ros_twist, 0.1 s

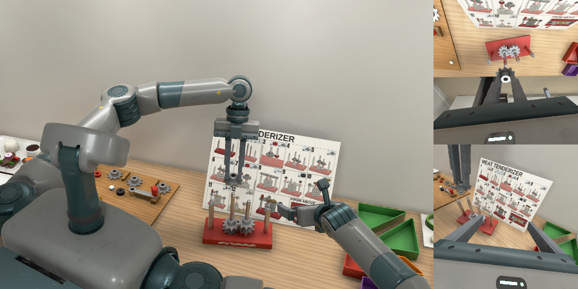R 608 -274 228, 65 53 -54, 63 -78 0, 128. L 608 -47 248, -31 -13 -94, 40 -92 0, 25. Base. Camera -460 -565 1169, 73 39 -57, 49 -87 2

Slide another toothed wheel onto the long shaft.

right_twist: {linear: {x: 0.000, y: 0.000, z: 0.000}, angular: {x: 0.00, y: 0.00, z: 0.00}}
right_gripper: {position: 0.128}
left_twist: {linear: {x: -0.001, y: -0.005, z: -0.061}, angular: {x: 0.00, y: 0.00, z: 0.00}}
left_gripper: {position: 0.000}
cmd_vel: {linear: {x: 0.000, y: 0.000}, angular: {z: 0.00}}
